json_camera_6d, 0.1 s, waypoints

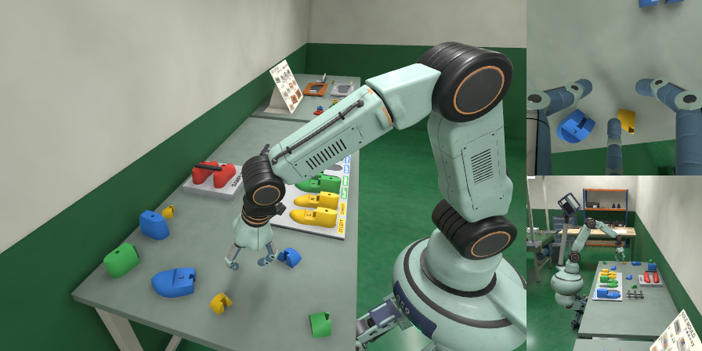R -40 198 656, -15 75 65, 25 66 -71, 57, tips 0 -36 146, 31 18 146, -32 18 146. Base. Camera 598, -1 -84 -54
{"arm": {"position": [-0.040, 0.198, 0.656], "rotation": [0.955, -0.055, 0.292, 0.253, 0.662, -0.705], "gripper": 0.057, "thumb": [0.000, -0.036, 0.146], "index": [0.031, 0.018, 0.146], "middle": [-0.032, 0.018, 0.146]}, "base": [0.000, 0.000, 0.000]}

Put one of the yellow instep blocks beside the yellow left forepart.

{"arm": {"position": [-0.105, 0.249, 0.611], "rotation": [0.710, -0.381, 0.593, 0.689, 0.551, -0.471], "gripper": 0.057, "thumb": [0.000, -0.037, 0.146], "index": [0.031, 0.017, 0.146], "middle": [-0.032, 0.018, 0.146]}, "base": [-0.001, 0.000, 0.000]}
